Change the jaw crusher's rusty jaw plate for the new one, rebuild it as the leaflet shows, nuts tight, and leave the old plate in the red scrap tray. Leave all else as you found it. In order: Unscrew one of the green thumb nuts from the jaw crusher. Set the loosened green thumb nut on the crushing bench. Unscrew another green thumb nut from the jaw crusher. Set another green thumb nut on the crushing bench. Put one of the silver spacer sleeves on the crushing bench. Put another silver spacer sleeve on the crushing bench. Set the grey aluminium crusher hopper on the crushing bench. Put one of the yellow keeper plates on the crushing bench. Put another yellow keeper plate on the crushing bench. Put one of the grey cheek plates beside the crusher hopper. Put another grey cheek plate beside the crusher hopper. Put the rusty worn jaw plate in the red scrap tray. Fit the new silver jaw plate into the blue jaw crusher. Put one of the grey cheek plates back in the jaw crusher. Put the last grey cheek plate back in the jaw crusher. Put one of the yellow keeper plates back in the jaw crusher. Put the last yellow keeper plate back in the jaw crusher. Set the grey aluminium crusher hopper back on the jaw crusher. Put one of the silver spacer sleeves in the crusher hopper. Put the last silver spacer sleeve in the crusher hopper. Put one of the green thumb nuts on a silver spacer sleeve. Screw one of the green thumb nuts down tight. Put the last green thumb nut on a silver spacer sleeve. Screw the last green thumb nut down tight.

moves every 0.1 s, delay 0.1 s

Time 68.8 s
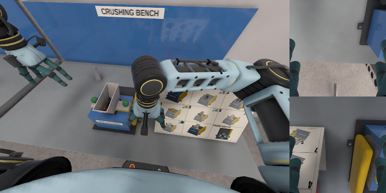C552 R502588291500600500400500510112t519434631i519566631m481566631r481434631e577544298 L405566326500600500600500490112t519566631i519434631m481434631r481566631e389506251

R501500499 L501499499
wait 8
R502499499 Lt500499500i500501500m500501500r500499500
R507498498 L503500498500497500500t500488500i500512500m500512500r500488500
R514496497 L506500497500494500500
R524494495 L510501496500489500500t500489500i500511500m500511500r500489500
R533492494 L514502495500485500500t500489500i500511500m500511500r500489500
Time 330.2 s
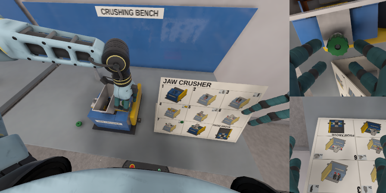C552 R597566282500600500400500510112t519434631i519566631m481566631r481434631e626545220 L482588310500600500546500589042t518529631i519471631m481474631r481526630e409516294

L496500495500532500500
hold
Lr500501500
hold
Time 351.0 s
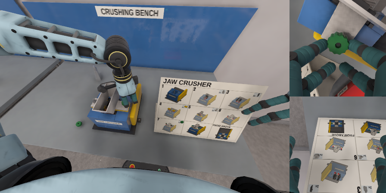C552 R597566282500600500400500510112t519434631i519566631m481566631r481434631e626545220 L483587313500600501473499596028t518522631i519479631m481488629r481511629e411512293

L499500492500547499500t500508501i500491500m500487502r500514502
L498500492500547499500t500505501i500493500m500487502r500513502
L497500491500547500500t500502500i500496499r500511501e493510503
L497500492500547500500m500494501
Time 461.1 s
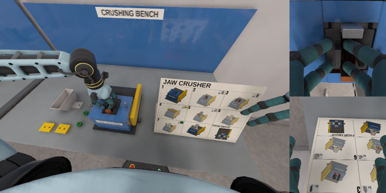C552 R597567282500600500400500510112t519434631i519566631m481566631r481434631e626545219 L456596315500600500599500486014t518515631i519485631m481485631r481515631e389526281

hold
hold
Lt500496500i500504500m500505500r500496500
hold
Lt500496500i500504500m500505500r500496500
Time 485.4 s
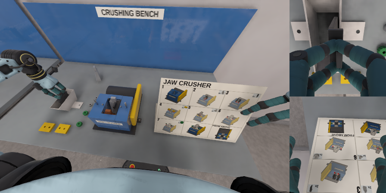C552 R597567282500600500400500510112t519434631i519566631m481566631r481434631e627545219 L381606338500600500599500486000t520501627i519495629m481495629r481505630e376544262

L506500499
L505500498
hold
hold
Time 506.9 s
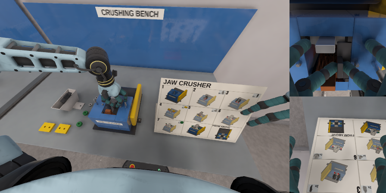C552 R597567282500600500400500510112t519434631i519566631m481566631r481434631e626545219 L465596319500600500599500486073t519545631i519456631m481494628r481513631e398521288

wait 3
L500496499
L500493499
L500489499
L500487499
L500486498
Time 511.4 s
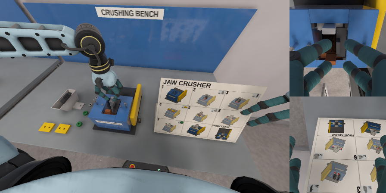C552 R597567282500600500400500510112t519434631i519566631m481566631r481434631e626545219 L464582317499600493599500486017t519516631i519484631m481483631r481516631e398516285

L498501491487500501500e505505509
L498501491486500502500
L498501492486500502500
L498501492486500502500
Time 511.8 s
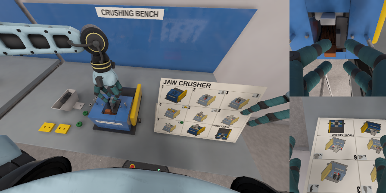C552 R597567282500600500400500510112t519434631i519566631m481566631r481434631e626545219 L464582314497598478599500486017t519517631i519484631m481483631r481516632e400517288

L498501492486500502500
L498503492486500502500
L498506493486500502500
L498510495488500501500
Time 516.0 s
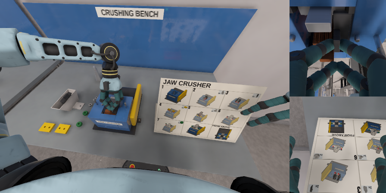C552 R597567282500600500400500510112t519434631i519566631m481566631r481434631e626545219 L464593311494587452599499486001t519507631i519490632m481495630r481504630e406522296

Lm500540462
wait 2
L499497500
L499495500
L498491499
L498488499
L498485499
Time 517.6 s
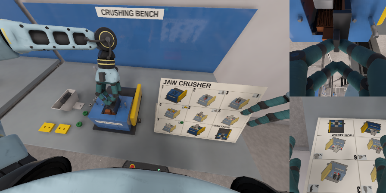C552 R597567281500600500400500510112t519434631i519566631m481566631r481434631e626545219 L464581311494587452599499486002t519507631i519490632m481495630r481504630e406518293

L499485499
L499486499
L499488499
L499490499
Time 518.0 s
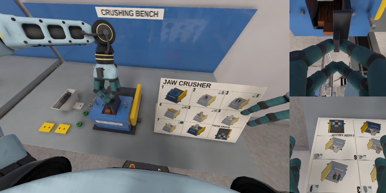C552 R597567281500600500400500510112t519434631i519566631m481566631r481434631e626545219 L464576311494587452599499486002t519507631i519490632m481495630r481504630e406516292

L499493498
L499495499
hold
L499498499t500468478i500546458
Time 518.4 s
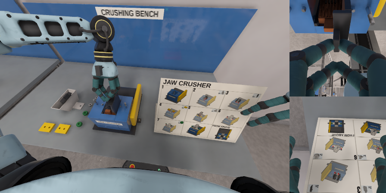C552 R597567281500600500400500510112t519434631i519566631m481566631r481434631e626545219 L464575311494587452599499486002t519507631i519490632m481495630r481504630e406516292

hold
L499498499501499501500
L499498499
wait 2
L499497499
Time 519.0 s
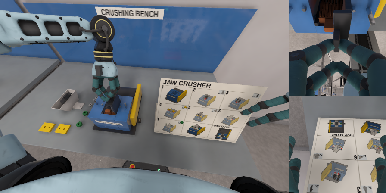C552 R597567281500600500400500510112t519434631i519566631m481566631r481434631e626545219 L464575311493588452599500487002t519507631i519490632m481495630r481504630e406516292

L500495499
L500492500
L500490500
L500489500
L500488499
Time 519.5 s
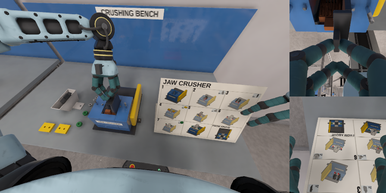C552 R597567281500600500400500510112t519434631i519566631m481566631r481434631e626545219 L464573311493588452599500487002t519507631i519490632m481495630r481504630e407515292

L499488499e499501500
L498488498
L499488499
L499488499
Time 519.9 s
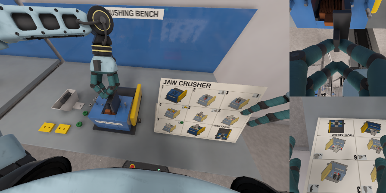C552 R597567281500600500400500510112t519434631i519566631m481566631r481434631e626545219 L464570311493588452599500487002t519507631i519490632m481495630r481504630e406515291

L500489499
L501490499
L500492499
L500493499
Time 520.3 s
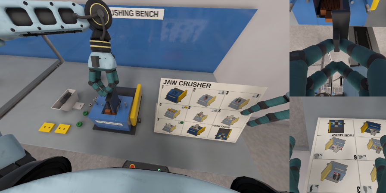C552 R597567281500600500400500510112t519434631i519566631m481566631r481434631e626545219 L464566311493588452599500487002t519507631i519490632m481495630r481504630e407514291

L499495500
hold
hold
hold
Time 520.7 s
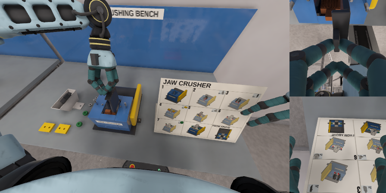C552 R597567281500600500400500510112t519434631i519566631m481566631r481434631e626545219 L464565311493588452599500487002t519507631i519490632m481495630r481504630e407514291

L499493498
L499487498
L499478498t499469478i501546457
L498471499
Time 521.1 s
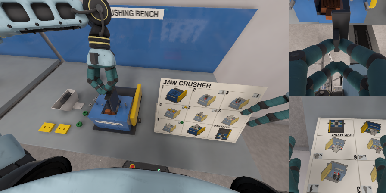C552 R597567281500600500400500510112t519434631i519566631m481566631r481434631e626545219 L464563311493588452599500487002t519507631i519490632m481495630r481504630e407512290

L492470500500500499500
L483473502
L473481503
L466488504
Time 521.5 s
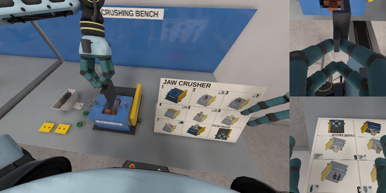C552 R597567281500600500400500510112t519434631i519566631m481566631r481434631e626545219 L461554311494588452599500487002t519507631i519490631m481495630r481504630e405511287

L461493504
L459496504e483503486
L460497504e487496483
L461497504e492490481
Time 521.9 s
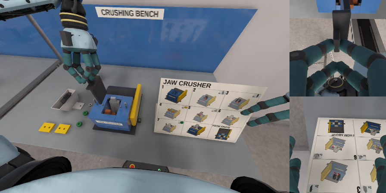C552 R597567281500600500400500510112t519434631i519566631m481566631r481434631e626545219 L448552313495588452599499487002t519507631i519490631m481495630r481504630e399512283

L461497504e495487481
L461498505e497487482
L461499506e498489485
L461501507e499491487
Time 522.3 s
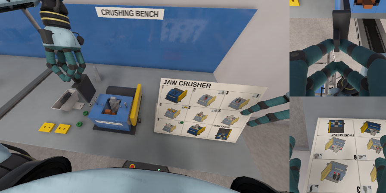C552 R597567281500600500400500510112t519434631i519566631m481566631r481434631e626545219 L435552315495587452599499487002t519507631i519490631m481495630r481504630e397508277

L461501507501501501500e499493490
L462502506e500495492
L462502507501502501500e500496494
L462503508
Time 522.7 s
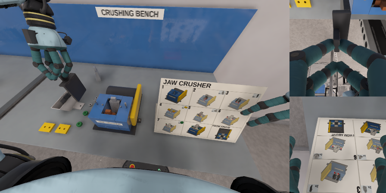C552 R597567281500600500400500510112t519434631i519566631m481566631r481434631e627545219 L423553318495588452599499487002t519507631i519490631m481495630r481504630e397507273

L462504510e501500501
L462505512500502501500
L461506512e502502505
L461506512
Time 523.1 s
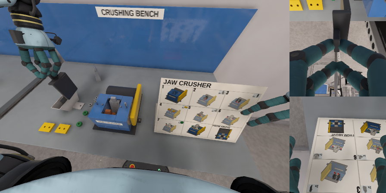C552 R597567282500600500400500510112t519434631i519566631m481566631r481434631e627545219 L410555322494587452599499485002t519507631i519490631m481495630r481504630e396507274

L461505511501502501500
L462504511e502504509
L462504511
L463504512501502501500
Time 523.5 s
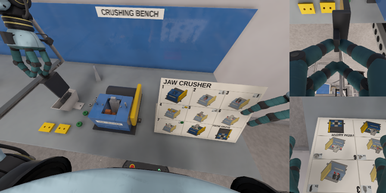C552 R597567281500600500400500510112t519434631i519566631m481566631r481434631e627545219 L397557326493588452599499484001t519507631i519490631m481495630r481504630e396509276

L463505513t500469479i501546456
L463506514
L463506513500502501500
L463505513
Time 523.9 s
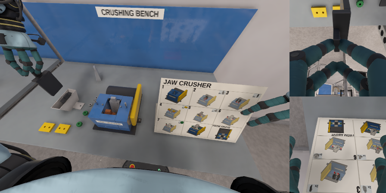C552 R597567281500600500400500510112t519434631i519566631m481566631r481434631e627545219 L385560331493588452599499483001t519507631i519490631m481495630r481504630e398513281

L465508512501502501500
L468512511501502501500
L474521509
L481528506
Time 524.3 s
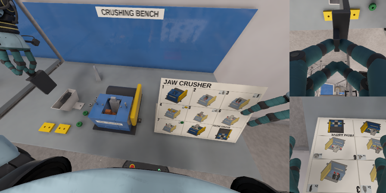C552 R597567281500600500400500510112t519434631i519566631m481566631r481434631e627545219 L373563335492588452598499482001t519507631i519490631m481495630r481504630e400519288

L489534503
L496536501
L499534500
L500530500
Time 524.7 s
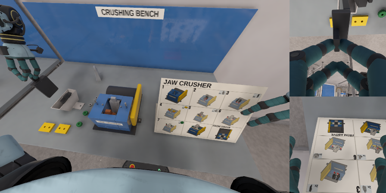C552 R597567281500600500400500510112t519434631i519566631m481566631r481434631e627545219 L369575336491587452598499481001t519507631i519490631m481495630r481504630e398524290

L500522499
L499515499
L500507499
L500502499
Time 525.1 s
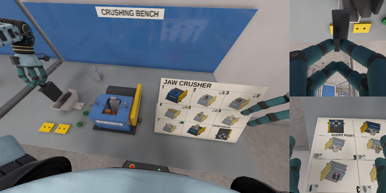C552 R597567281500600500400500510112t519434631i519566631m481566631r481434631e627545219 L369583337491587452598500481001t519507631i519490631m481495630r481504630e398526290

hold
hold
hold
hold
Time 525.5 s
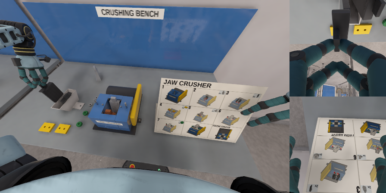C552 R597567281500600500400500510112t519434631i519566631m481566631r481434631e627545219 L369584337491587452598500481001t519507631i519490631m481495630r481504630e397526290

L501497498
L502497498
L503496498
hold
L502497498
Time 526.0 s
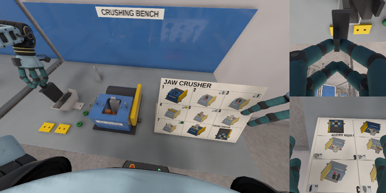C552 R597567281500600500400500510112t519434631i519566631m481566631r481434631e627545219 L369584337491588452598500481001t519507631i519490631m481495630r481504630e397526290

hold
hold
hold
L503497499500503500500i501546455
L505498500501505500500
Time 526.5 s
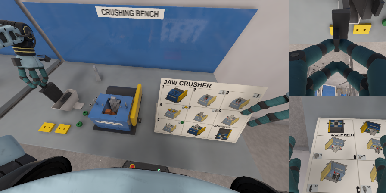C552 R597567281500600500400500510112t519434631i519566631m481566631r481434631e627545219 L369584336490587452598500480001t519507631i519490631m481495630r481504630e397525290

L506501500501506500500
L506504499500505500500
L504507499
L503509498
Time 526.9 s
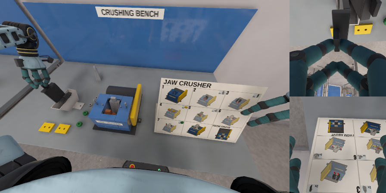C552 R597567281500600500400500510112t519434631i519566631m481566631r481434631e627545219 L371585337487587453597500474001t519507631i519490631m481495630r481504630e397525289

L502511498501501499500
L502512498
L502512498
L501512499
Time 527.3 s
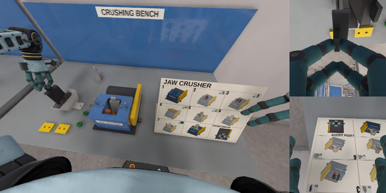C552 R597567281500600500400500510112t519434631i519566631m481566631r481434631e627545219 L371590337488588453596499473001t519507631i519490631m481495630r481504630e396526289

L501512499
L501512500
L501512499
L500512499
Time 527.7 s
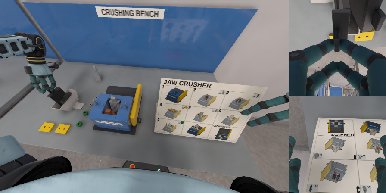C552 R597567281500600500400500510112t519434631i519566631m481566631r481434631e627545219 L371595337488588453596499473001t519507631i519490631m481495630r481504630e396528290

L500510499
L500509499
L500506499
L500503499
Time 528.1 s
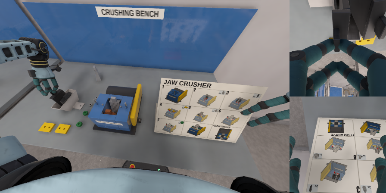C552 R597567281500600500400500510112t519434631i519566631m481566631r481434631e627545219 L371599337488588453596499473001t519507631i519490631m481495630r481504630e396529290

hold
L501499499
hold
hold
hold
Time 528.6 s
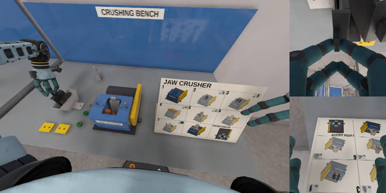C552 R597567281500600500400500510112t519434631i519566631m481566631r481434631e627545219 L371600337488588454596499473001t519507631i519490631m481495630r481504630e396530291

hold
L500498499t499469480i501546455
L500499498i501546455
L501500498i501546455
L501501499i501546455
L501501499
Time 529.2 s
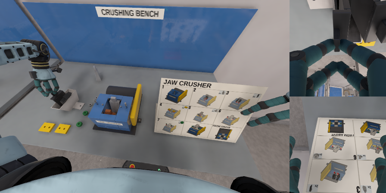C552 R597567281500600500400500510112t519434631i519566631m481566631r481434631e627545219 L371601336488588454596499473002t518507631i519490631m481495630r481504630e396530291

L501501500
L501501500
L501501500
L501501499
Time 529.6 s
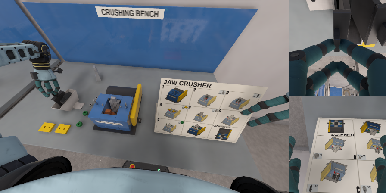C552 R597567281500600500400500510112t519434631i519566631m481566631r481434631e627545219 L371602337488588454596499473002t518507631i519490631m481495630r481504630e396531291

L501501499
L501501499
L501498499
hold
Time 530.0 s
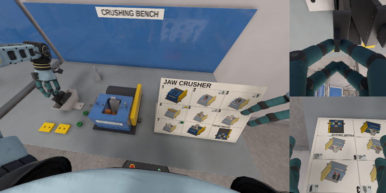C552 R597567282500600500400500510112t519434631i519566631m481566631r481434631e627545219 L371602337488588454596500473001t518507631i519490631m481495630r481504630e396531292

hold
L500498499
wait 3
L500499500
L498500500
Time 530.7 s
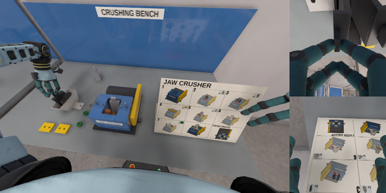C552 R597567281500600500400500510112t519434631i519566631m481566631r481434631e627545219 L371602337488588454596499473001t518508631i519490631m481495630r481504630e396531291

L497500500
L496500500
L495500500
L495501500
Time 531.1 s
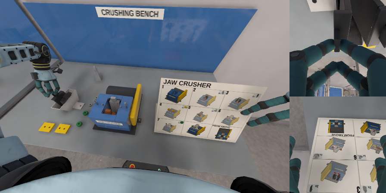C552 R597567282500600500400500510112t519434631i519566631m481566631r481434631e627545219 L370602337488588454596499473001t518507631i519490631m481495630r481504630e397532292

L495501499
L496501499
hold
hold
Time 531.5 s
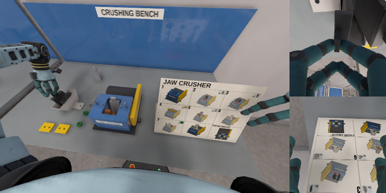C552 R597567281500600500400500510112t519434631i519566631m481566631r481434631e626545219 L368603338488588454596499473001t518507631i519490631m481495630r481504630e397533293

L498500499
hold
hold
hold
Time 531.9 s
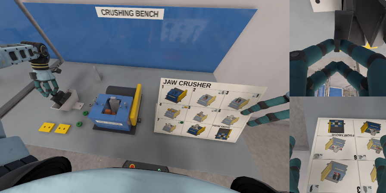C552 R597567281500600500400500510112t519434631i519566631m481566631r481434631e626545219 L368603338488588454596499473001t518507631i519490631m481495630r481504630e397533293

hold
L499500498500498501500
L498500498500497501500
L498500498500496501500
L498500499500496500500
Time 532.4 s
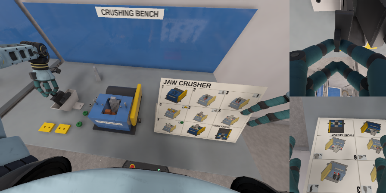C552 R597567281500600500400500510112t519434631i519566631m481566631r481434631e626545219 L368603338489588453597500476001t518507631i519490631m481495630r481504630e397533293

L498500499500496500500
L498500500500496500500
hold
hold
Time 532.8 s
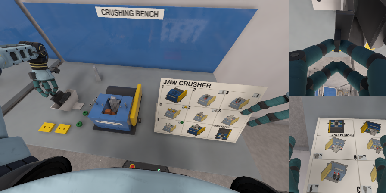C552 R597567281500600500400500510112t519434631i519566631m481566631r481434631e626545219 L367603338491588453598499480001t518507631i519490631m481495630r481504630e397535294

hold
hold
L500498499
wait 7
L500499499t501477487i500537472m500531476r500468475
Lt500493497i500513494m500510495r500489494
Lt500501500i500499500m500499500r500501500
Lt500503500i500497500m500497500r500503500
Lt500505500i500495500m500495500r500506500
